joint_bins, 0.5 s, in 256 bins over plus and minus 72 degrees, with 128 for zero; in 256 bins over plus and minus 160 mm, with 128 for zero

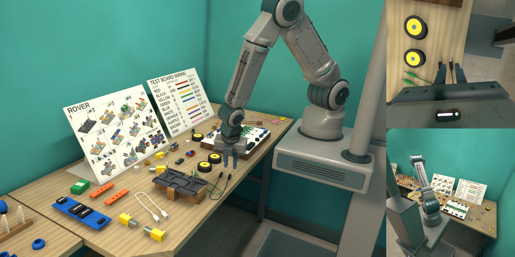R joints -59 38 -11 129 -12 23 -42, 317 235 59, 5 -25 -97, -97 -22 1, 21. Torso joints 536. Base. Camera -73 1168 609, 47 -80 -38, -85 -52 2

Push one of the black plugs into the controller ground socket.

127 134 127 127 127 123 129 50 128 128 128 128
